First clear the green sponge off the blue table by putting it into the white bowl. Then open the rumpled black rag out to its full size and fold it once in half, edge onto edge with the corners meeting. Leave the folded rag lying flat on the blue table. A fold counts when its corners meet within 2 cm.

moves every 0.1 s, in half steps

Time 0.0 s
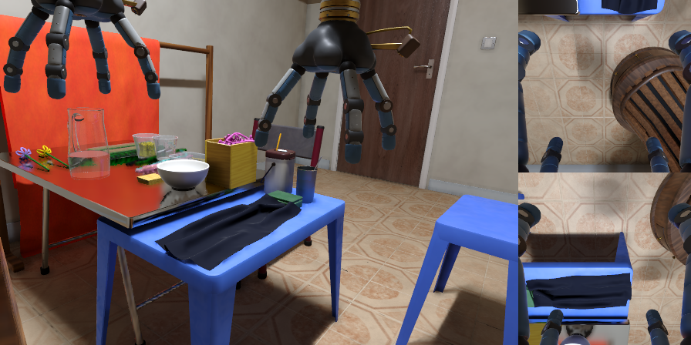C514 R529520391500600500401500486196t500390679i609500679m500609679r391500679e554454290 L428503396500600500599500514196t500610679i610500679m500390679r390500679e458436296

R499498497t500501500i498500500m500498500r502500500 L499498497
Rt500503501i493500502m500493502r507500502
R498498499t500507502i486500504m500489503r514500504
Rt500507502i486500504m500490503r514500504 L498500499
Rt500506501i486500503m500492501r514500503
Rt500505501i486500503m500494501r514500503
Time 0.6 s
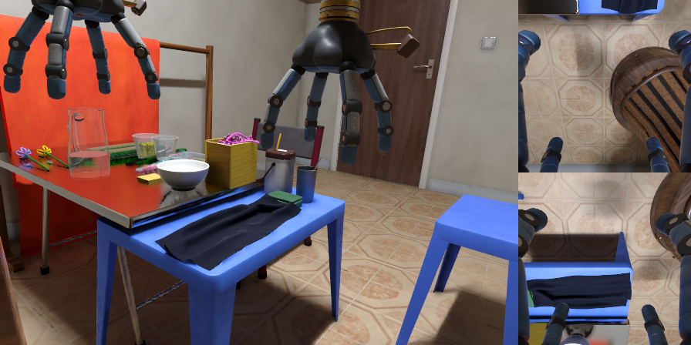C514 R529520391500600500401500486179t500399681i593500683m500597682r407500683e554454290 L428503396500600500599500514196t500610679i610500679m500390679r390500679e458436296

Rt500505500i486500502m500495500r514500502
Rt500505500i486500501m500495500r514500501
Rt500506500i486500501m500495500r514500501
Rt500507501i486500501m500495500r514500501
Rt500507500i486500500m500495500r514500500
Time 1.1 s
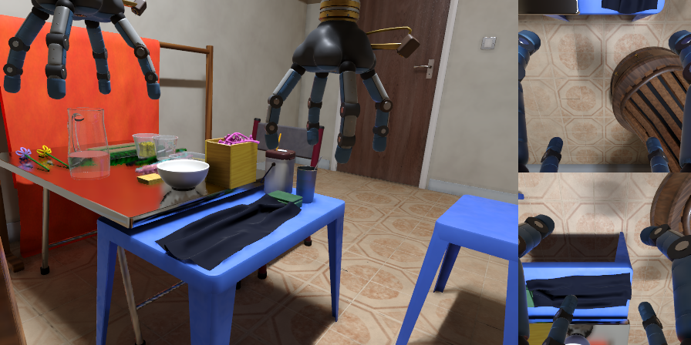C514 R529520391500600500401500486162t500408682i572500686m500589682r428500686e554454290 L428503396500600500599500514196t500610679i610500679m500390679r390500679e458436296

Rt500507500i486500500m500495500r514500500
Rt500507499i486500499m500496499r514500499
Rt500508499i486500498m500496499r514500498
Rt500509498i486500498m500496499r514500498
Rt500509498i487500497m500495499r513500497
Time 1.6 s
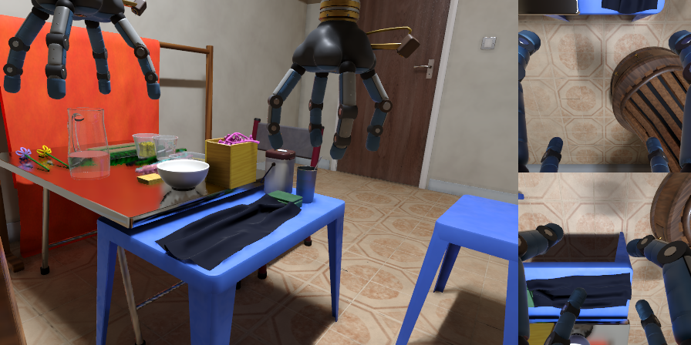C514 R529520391500600500401500486141t500421680i550500684m500582681r450500684e554454290 L428503396500600500599500514196t500610679i610500679m500390679r390500679e458436296

R497496496t500507498i487500497m500495499r513500497
Ri487500496m500495499r513500496
Rt500501500i487500496m500495499r511500497
Ri487500495m500495499r508500498
Ri488500495
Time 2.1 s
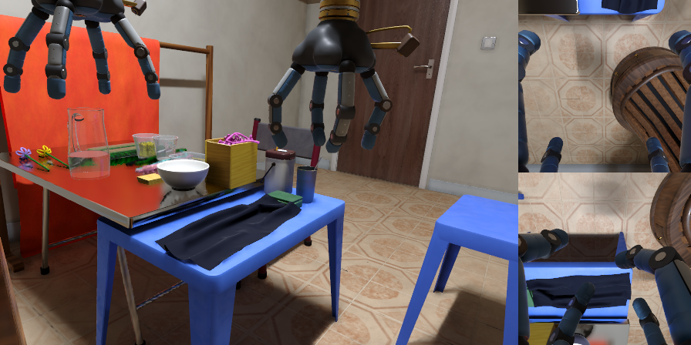C514 R529519391500600500401500486127t500428679i530500678m500574680r468500679e554454290 L428503396500600500599500514196t500610679i610500679m500390679r390500679e458436296

Ri488500494
Ri488500494
R495500497i489500494
R491504496500502500500i489500493
R489508495i489500493e486506497
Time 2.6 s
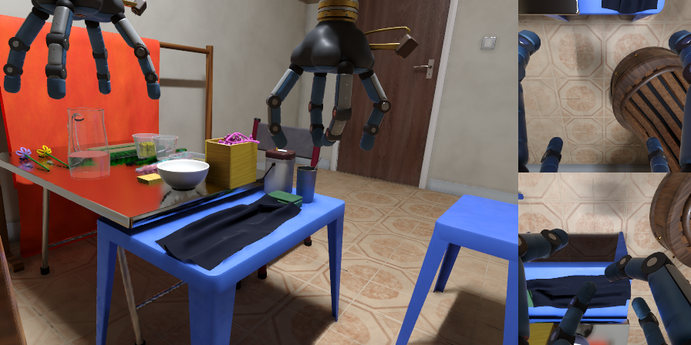C514 R528520391500600500401500487125t500428679i512500669m500573679r470500679e553454290 L428503396500600500599500514196t500610679i610500679m500390679r390500679e458436296

R486508493499502502500i490500493e482510496
R483510494499504502500i490500492e481510498
R478514494499504502500i490500492e478512496
R474514494501504503500i491500492e473512496
R471516495501504503500i491500491e469514496
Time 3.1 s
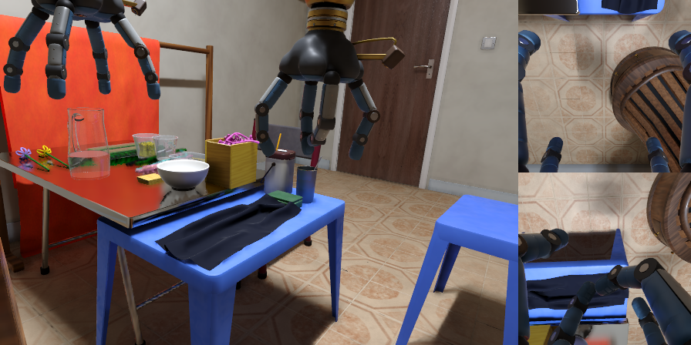C514 R523524389498600499401498490125t500428679i496500657m500573679r470500679e547457288 L428503396500600500599500514196t500610679i610500679m500390679r390500679e458436296

R469516496498504504500i491500491e465514499
R463516498498506504500i492500491e462516501
R460516500500506504500i492500491e460516500
R457516501501506503500i493500490e457518501
R455514505501506503500i493500490e454518504 L499498497
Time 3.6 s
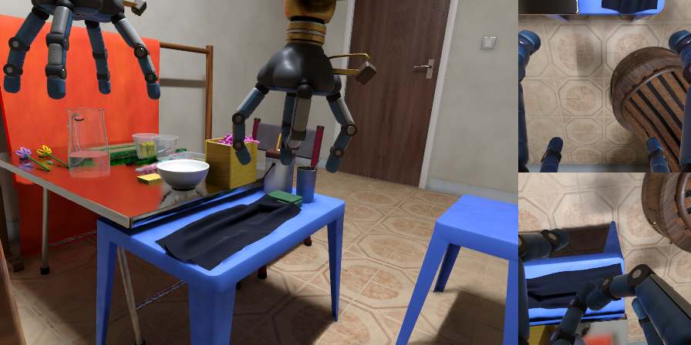C514 R513529389494600499400494495125t500428679i484500643m500573679r470500679e537461288 L428503396500600500599500514196t500610679i610500679m500390679r390500679e458436296

R451512509502506505500i494500490e449516509
R448510515502508505500i494500490e446516511
R446508520503508504500i494500490e446516516
R445504527504506502500i495500490e446514520
R446500534505506503500i497500491e444512524
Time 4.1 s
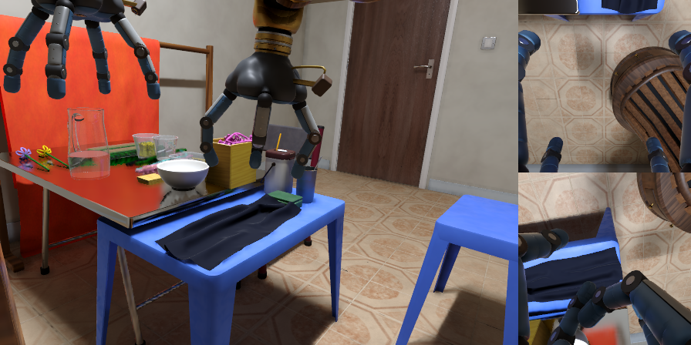C514 R499532395490599502401490502125t500428679i475500627m500573679r470500679e522465291 L428503396500600500599500514196t500610679i610500679m500390679r390500679e458436296

R446494538505508503500i498500493e443512526
R448490543505508503500i499500495e445510531
R449486551508508502500i500500495e447508536
R452482557508508502500i500500496e449506540
R459476562509508500500i501500496e451504545
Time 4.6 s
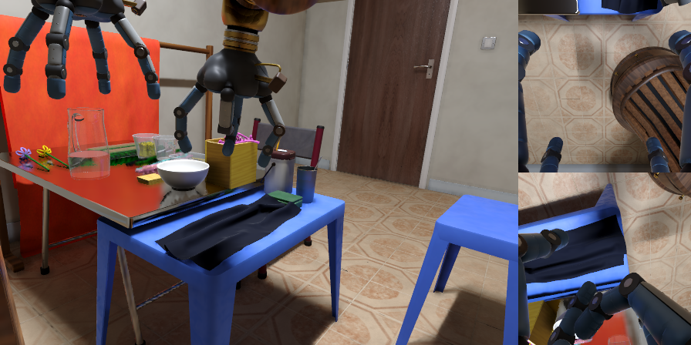C514 R485529408488599508401487509125t500428679i473500618m500573679r470500679e507468300 L428503396500600500599500514196t500610679i610500679m500390679r390500679e458436296

R462470568512508499500i501500496e455500547
R467466573512508499500
R470462575512508497500i500500498
R476462573513508495500i500500499
R479468566512508495500e478494549
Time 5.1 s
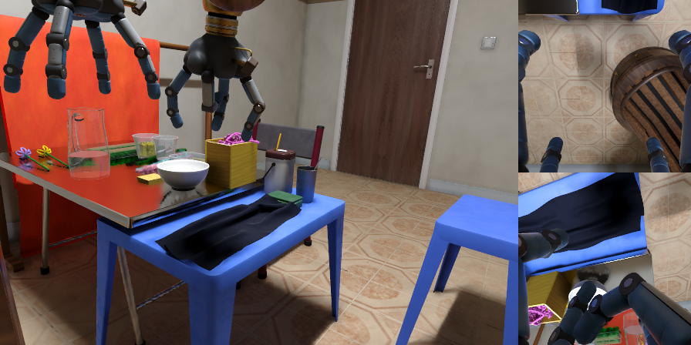C514 R476521429491598519402488515125t500428679i474500614m500573679r470500679e496467314 L428503396500600500599500514196t500610679i610500679m500390679r390500679e458436296

R480474559509510495500e487494545
R480478559510512494500e491492547
R478486549510510494500e494492539
R481492540508510493500e499494530
R486490538510510494500e501494530
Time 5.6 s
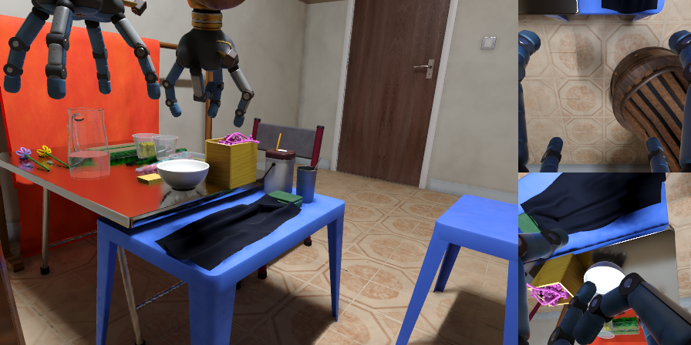C514 R471516444498596527403492524125t500428679i474500613m500572679r470500679e494465325 L428503396500600500599500514196t500610679i610500679m500390679r390500679e458436296

R491490538510508494500e504492529
R494488539510508494500e507492532
R500488542510508494500e509490536
R502484546509508495500e512490539
R506480547508508497500e516488541
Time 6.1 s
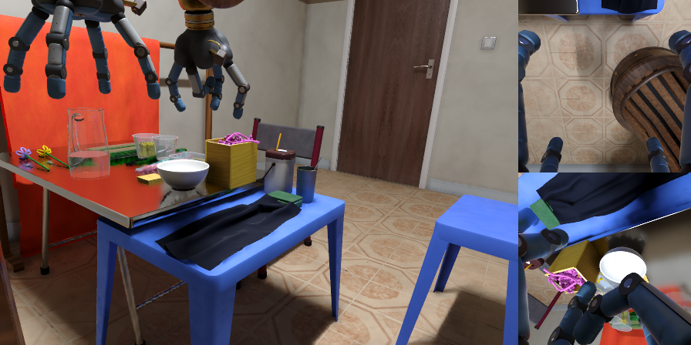C514 R471513457506594534405495531125t500428679i474500613m500572679r470500679e496463334 L428503396500600500599500514196t500610679i610500679m500390679r390500679e458436295

R512478548509506500500e520486541
R517478548508506502500e523486540
R520480545506506501500e525486539
R525480544507506499500e528484538
R530482539505506498500e532482535
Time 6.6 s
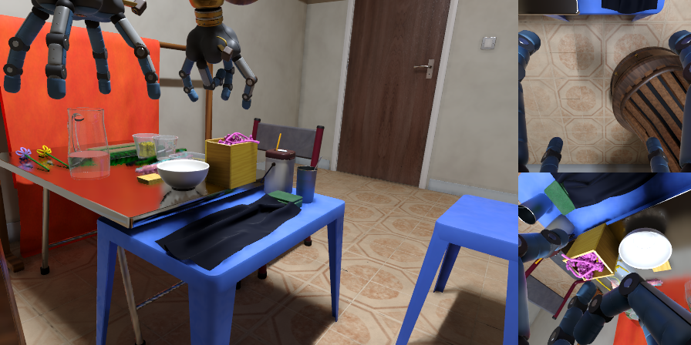C514 R476508471509591540407493537125t500428679i474500613m500572679r470500679e503459344 L428503396500600500599500514196t500610679i610500679m500390679r390500679e458436295

R534484535505506498500e533484532
R538488532505506498500e533484529
R541490529505506498500e533484527
R543492525504506497500e534484526
R545494522504506497500e533484523
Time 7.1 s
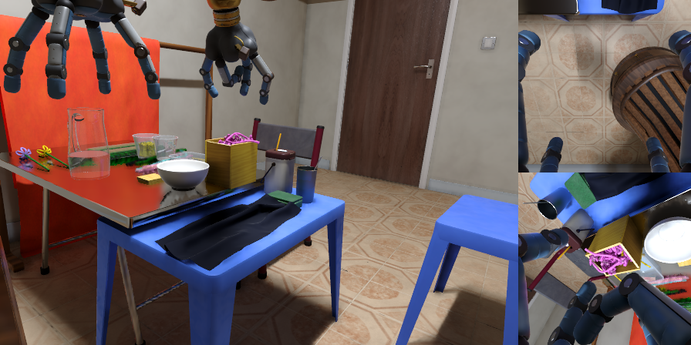C514 R488506480514589543409494542125t500428679i474500613m500572679r470500679e512455352 L428503396500600500599500514196t500610679i610500679m500390679r390500679e458436295

R545494517502506496500e532484520
R546496516503506495500e531484518
R543498512502506496500e531486515
R543498512502504496500e531486515
R540500509502504496500e527488513
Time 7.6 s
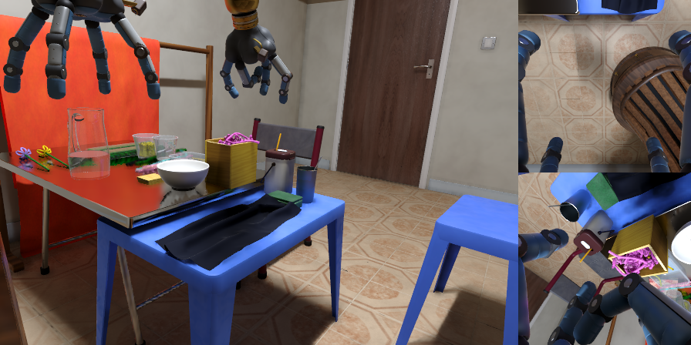C514 R501506485520588543412497547125t500428679i474500613m500572679r470500679e520451356 L428503396500600500599500514196t500610679i610500679m500390679r390500679e458436295

R539498506502506496500e526488510
R536500504e524488510
R532500502499504497500e520488510
R529500501500504496500e518490509
R524500501e514492507
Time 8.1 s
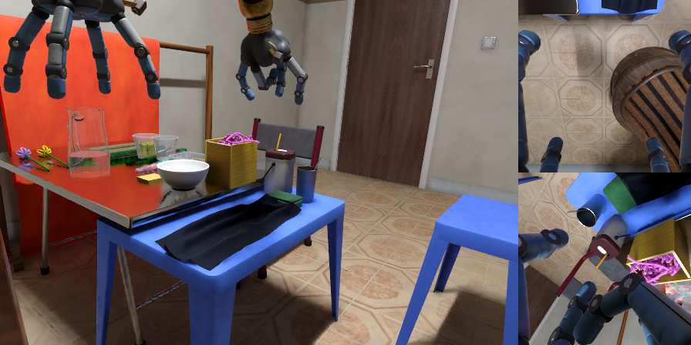C514 R511506486524587543414499551125t500428679i474500613m500572679r470500679e527449357 L428503396500600500599500514196t500610679i610500679m500390679r390500679e458436295

R521500499501502498500e513492506
R514498498e510494507
R510498498500502500500
hold
hold
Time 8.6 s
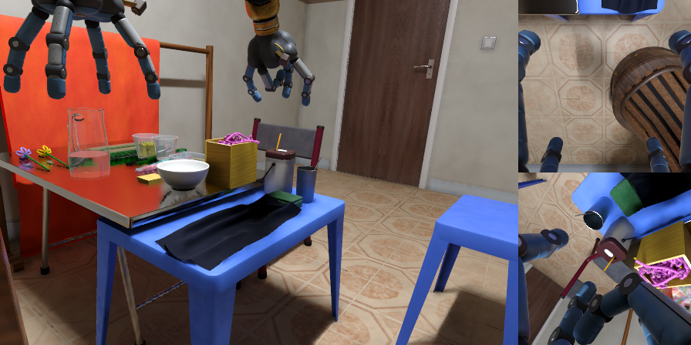C514 R515507487525587543415499552125t500428679i474500613m500572679r470500679e529448357 L428503396500600500599500514196t500610679i610500679m500390679r390500679e458436295

hold
R499500497 L499502497
R499508497e502506505 L499508497e500510504
R498518499e501518507 L498518499e500522504
R500528500e499530506 L498530499e500532504
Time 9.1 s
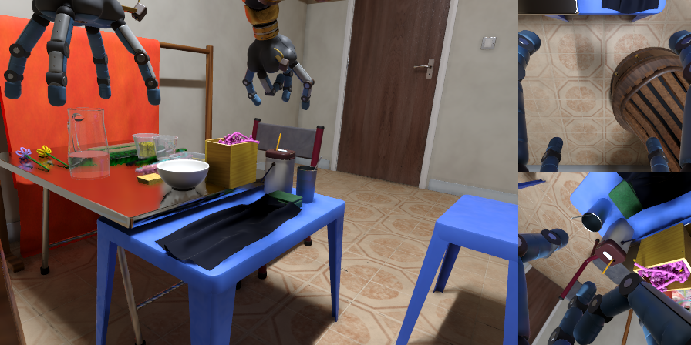C514 R515510487525587543415500552125t500428679i474500613m500572679r470500679e529450357 L428507396500600500599500514196t500610679i610500679m500390679r390500679e458439295

R499536497e500536504 L498538499e500538504
R499544497e498540504 L499544497e498542504
R499546497501500498500e498540504 L499550497e498542504
R499544497e498538504 L499548497e498542504
R498540499e498538504 L498540499e498540504
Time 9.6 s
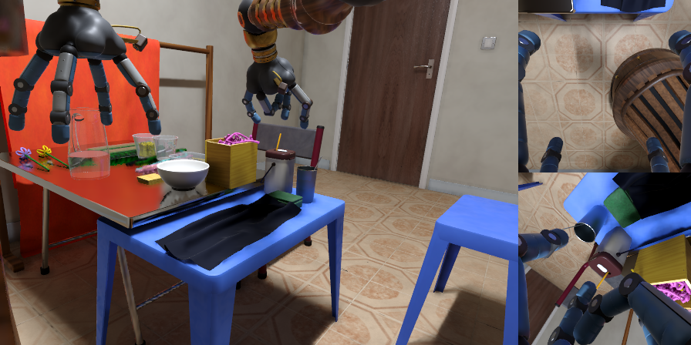C514 R515523487526587543415500552125t500428679i474500613m500572679r470500679e529461357 L428520395500600500599500514196t500610679i610500679m500390679r390500679e457450295

R498534499e500536504 L498534499e500538504
R499534497e500536504 L499536497e500538504
R499534497e500536504 L499536497e501538503
R499538497e500538504 L498538499e500540504
R498536499e500538504 L498538499e500540504
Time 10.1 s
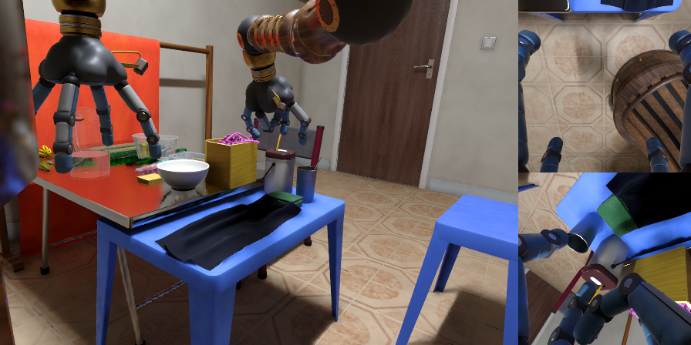C514 R515534487526587543415500552125t500428679i474500613m500572679r470500679e529472357 L428531396500600500599500514196t500610679i610500679m500390679r390500679e457461295

R498538499e500538504 L499540497e500540504
R499538497e500538504 L499540497e501540503
R499536497e500538504 L499538497e500540504
R498536499e498538504 L498536499e500540504
R498536499e498538504 L498538499e500540504
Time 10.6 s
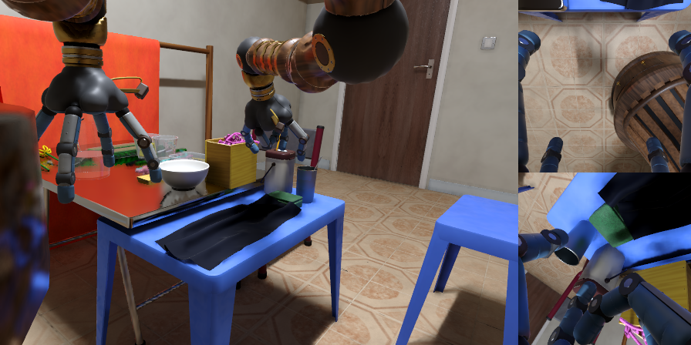C514 R515545487526587543415500552125t500428679i474500613m500572679r470500679e529484357 L428542396500600500599500514196t500610679i610500679m500390679r390500679e457472295

R499540497e498538504 L498540499e498540504
R501536498e501536503 L499538497e498540504
R499534497e500536504 L499538497e501538503
R499534497e500536504 L499536497e501538503
R498536499e500536504 L500536500e500538504
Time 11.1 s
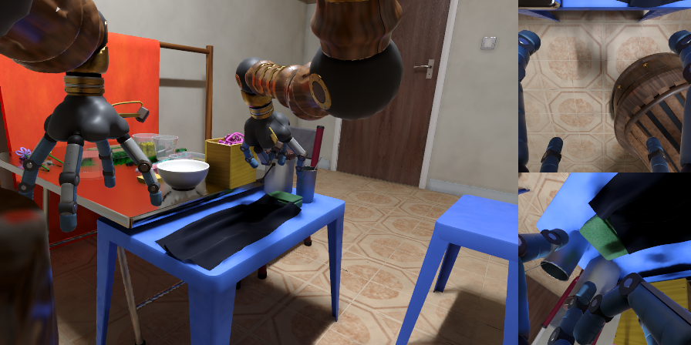C514 R515556487526587543415500552125t500428679i474500613m500572679r470500679e529494357 L428553395500600500599500514196t500610679i610500679m500390679r390500679e457483295

R500534500e500536504 L500536500e500538504
R498530499e500536504 L498532499e503538504
R499520497e503534504 L499522497e503532504
R499510497e501518503 L499510497e503520504
hold
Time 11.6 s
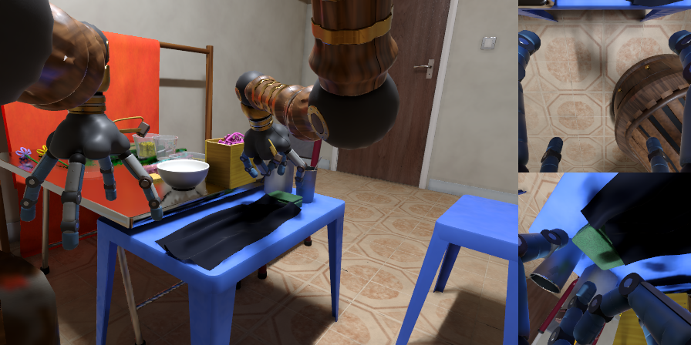C514 R515562487526587543415500552125t500428679i474500613m500572679r470500679e529504357 L428559395500600500599500514196t500610679i610500679m500390679r390500679e458492295

hold
hold
hold
hold
R506510501 Lt500495500i495500500m500505500r505500500
R513522504 Lt500489500i489500500m500511500r511500500
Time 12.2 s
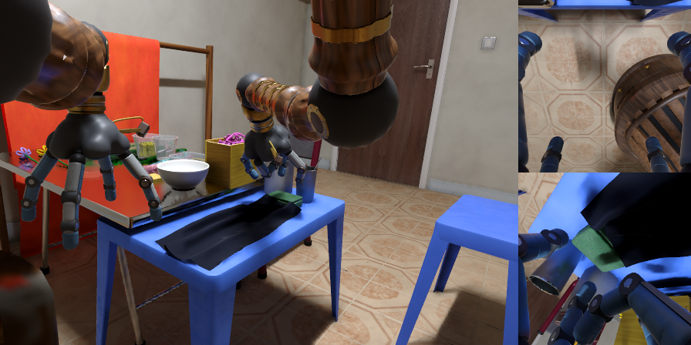C514 R516564487526587543415500552125t500428679i474500613m500572679r470500679e529503357 L428559395500600500599500514193t500606679i606500679m500394679r394500679e458492295

R518536509 Lt500489500i488500500m500512500r512500500
R522544511500498500500 Lt500491500i489500500m500511500r511500500
R521544512 Lt500494500i489500500m500511500r511500500
R516540512 Lt500495500i489500500m500511500r511500500
R512536512 Lt500494500i489500500m500511500r511500500
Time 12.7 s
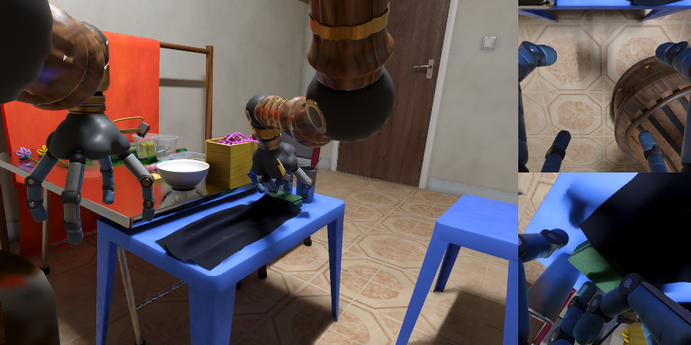C514 R521576491526587542414500551125t500428679i474500613m500572679r470500679e529502360 L428559395500600500599500514160t500592679i587500679m500413679r413500679e458492295

R508528511 Lt500493500i489500500m500511500r511500500
R507518508 Lt500492500i489500500m500511500r511500500
R502512505 Lt500492500i489500500m500511500r511500500
R500508500 Lt500491500i488500500m500512500r512500500
Lt500491500i488500500m500512500r512500500
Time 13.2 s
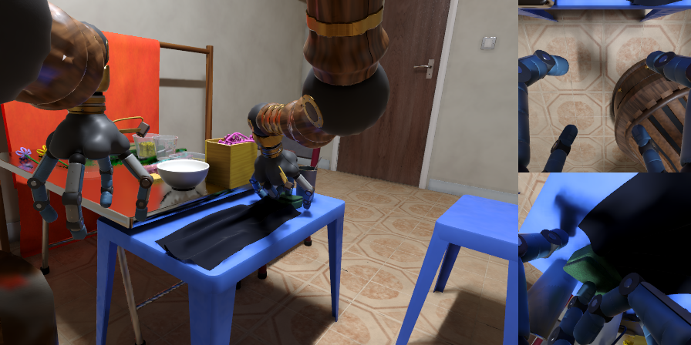C514 R522581493526587543414500551125t500428679i474500613m500572679r470500679e528500363 L428559395500600500599500514129t500579679i570500679m500430679r430500679e458492295

R501500498 Lt500491500i488500500m500512500r512500500
Lt500491500i488500500m500512500r512500500
Lt500489500i488500500m500512500r512500500
Lt500488500i488500500m500512500r512500500
R498500499 Lt500488500i487500500m500513500r513500500
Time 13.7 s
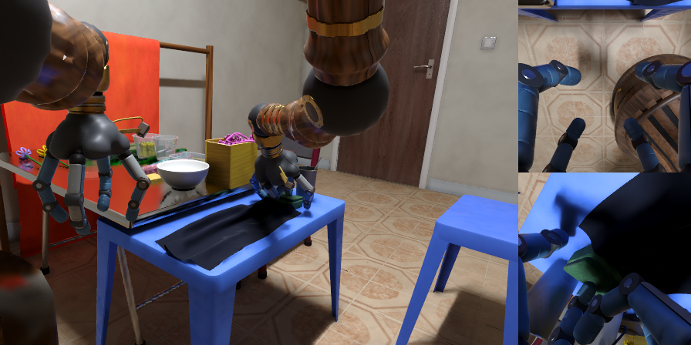C514 R523581493526586543414500551125t500428679i474500613m500572679r470500679e528500363 L428559395500600500599500514094t500562679i552500679m500448679r448500679e458492296

L499498497t500487500i487500500m500513500r513500500
Lt500487500i487500500m500513500r513500500
Lt500487500i487500500m500513500r513500500
Lt500487500i488500500m500512500r512500500
Lt500487499i494500499m500506499r506500499
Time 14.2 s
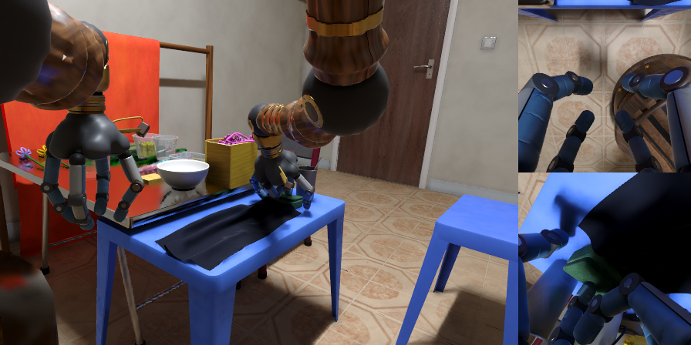C514 R522581493526586543414500551125t500428679i474500613m500572679r470500679e528500363 L428559395500600500599500514054t500541679i533500679m500467679r467500679e458492295

Rt500517500m500488500 Lt500487499i495500499m500505499r505500499
Rt500514501m500491501 Lt500497498i493500497m500507497r507500497
Rt500514501m500491501 Lt500501500i499500500m500501500r501500500
Rt500513500m500492501 Lt500497501i500500501m500500501r500500501
Rt500514499m500491500 Lt500494498i494500497m500506497r506500497
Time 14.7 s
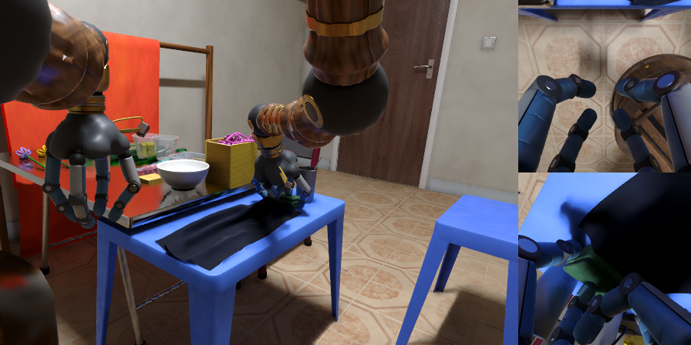C514 R522581493526586543414500551092t500449680i474500613m500560680r470500679e528500363 L428559395500600500599500514042t500532679i529500679m500471679r471500679e458492295

Rt500514499m500491500 Lt500500501i500500501m500500501r500500501
Rm500490500 Lt500501501i501500501m500499501r499500501
Rm500490499 Lt500495499i494500498m500506498r506500498
Rm500490499 Lt500497500i502500500m500498500r498500500
Rt500504499m500489499 Li503500501m500497501r497500501
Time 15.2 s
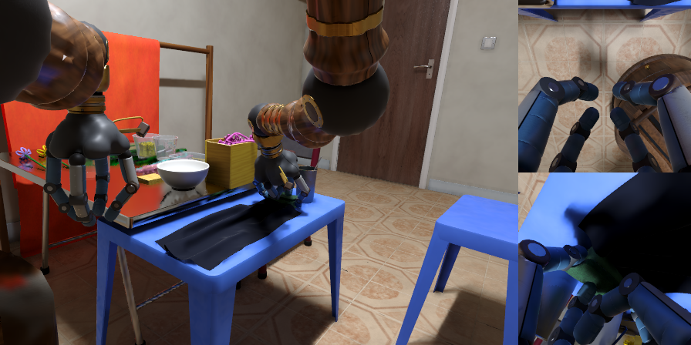C514 R522581493526586543414500551076t500457680i474500613m500553681r470500679e528500363 L428559395500600500599500514035t500528678i526500677m500474677r474500677e458492295

Rm500490499
Rm500489498
Rm500489498
R499498497
R496484494
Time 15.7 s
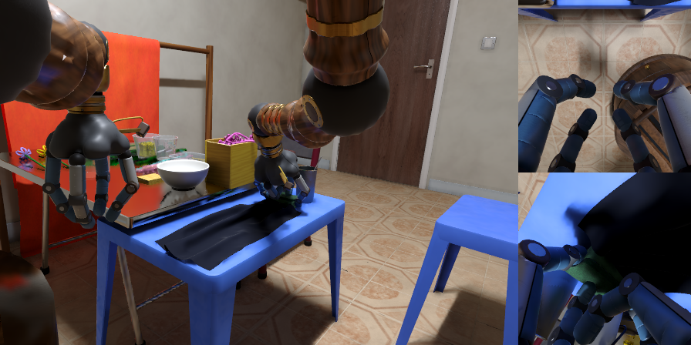C514 R522580493526587543414500551071t500456680i474500613m500547681r470500679e528500363 L428559395500600500599500514039t500529679i529500679m500471679r471500679e458492295

R493466488
R482446478499502502500
R473430469496502503500
R464424460495502502500
R453426450494504504500e500508487
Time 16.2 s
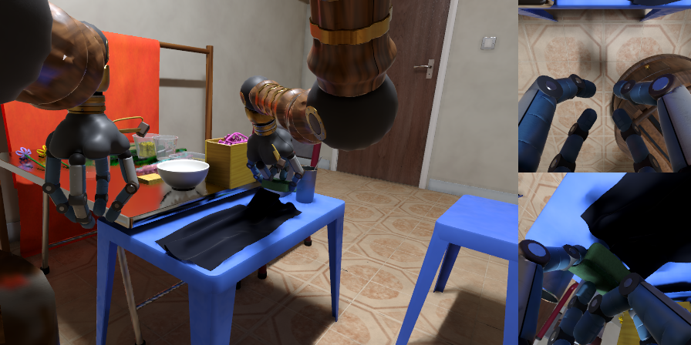C514 R515564485524588541415499552071t500456680i474500613m500547681r470500679e528504357 L428559395500600500599500514039t500529679i529500679m500471679r471500679e458492295

R447432445492506503500e498508490
R443438443491506505500
R439442442490506506500
R434444443488506505500 L498498499
R422450455489506504500
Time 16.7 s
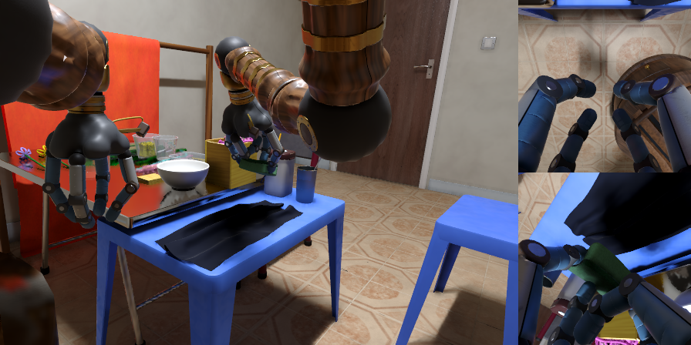C514 R498548469522592533418499557071t500456680i474500613m500547681r470500679e526507353 L428559395500600500599500514039t500529679i529500679m500471679r471500679e458492295

R414456471491506505500
R410464494491506505500
R405474516
R406484537497502501500
R412492548e460450574
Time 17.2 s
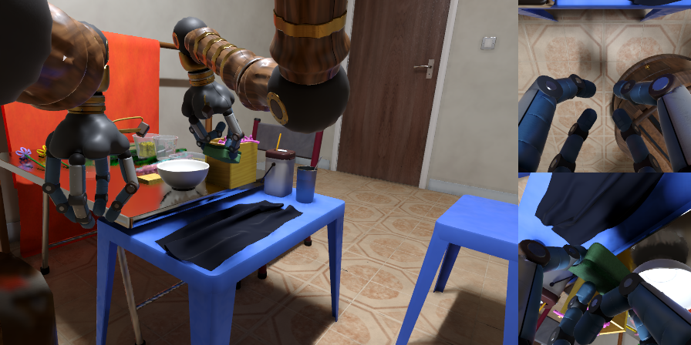C514 R474541472521594527420500561071t500456680i474500613m500547681r470500679e516501367 L428559395500600500599500514039t500529679i529500679m500471679r471500679e458492295

R418496554
R422498555
R427498549
R437498543
R449498537
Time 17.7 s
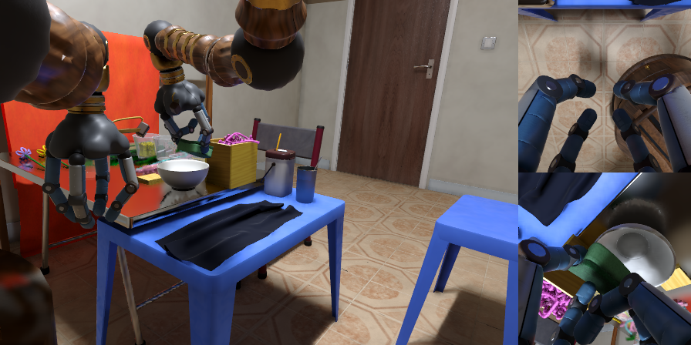C514 R454542486521594527420501561071t500456680i474500613m500547681r470500679e502487383 L428559395500600500599500514039t500529679i529500679m500471679r471500679e458492295

R456498530
R467498522
R477498515
R488498507
R495496502
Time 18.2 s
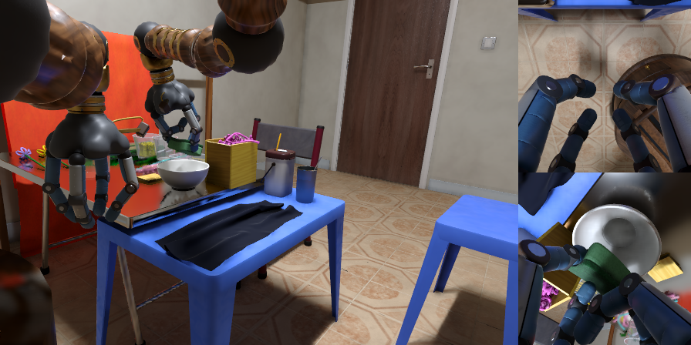C514 R447542491521594527420500560071t500456680i474500613m500547681r470500679e495481388 L428559395500600500599500514039t500529679i529500679m500471679r471500679e458492295

hold
hold
R501512498
R501526498
R500536496
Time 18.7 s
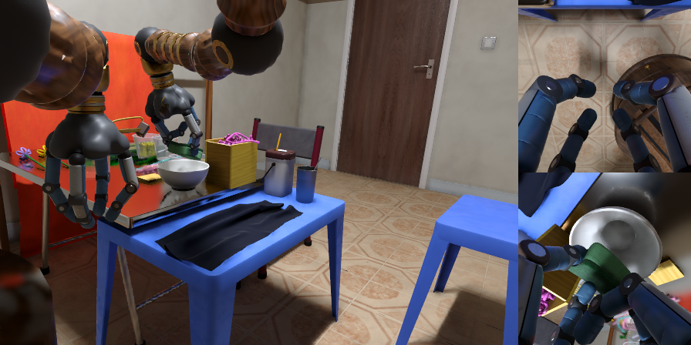C514 R447546491520594527420500560071t500456680i474500613m500547681r470500679e495482388 L428559395500600500599500514039t500529679i529500679m500471679r471500679e458492295

R498538495
R498536495
R500530496
R500522496500498500500
R500514496
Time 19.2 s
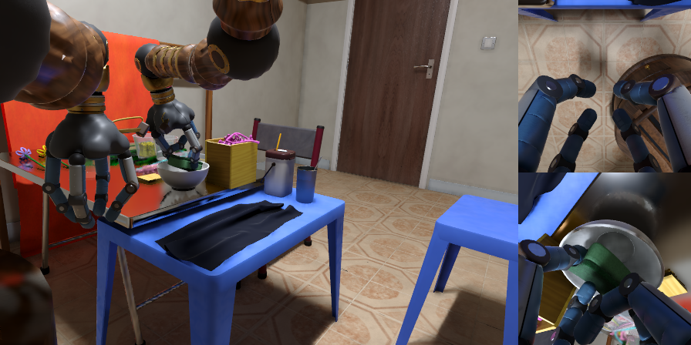C514 R448555490520594527420500560071t500456680i474500613m500547681r470500679e493484386 L428559395500600500599500514039t500529679i529500679m500471679r471500679e458492295

R499506497
hold
hold
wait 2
Rt500490499m500505499
hold
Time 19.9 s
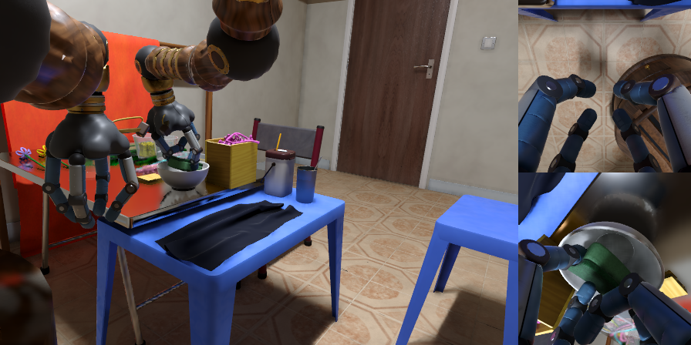C514 R448555490520594527420500560076t500453680i474500613m501548681r470500679e493484386 L428559395500600500599500514039t500529679i529500679m500471679r471500679e458492295

Rt500489499m499505499
Rt500490499m499506499
Rt500493499m500507499
Rt500494499m500507499
Rt500494499m500506499
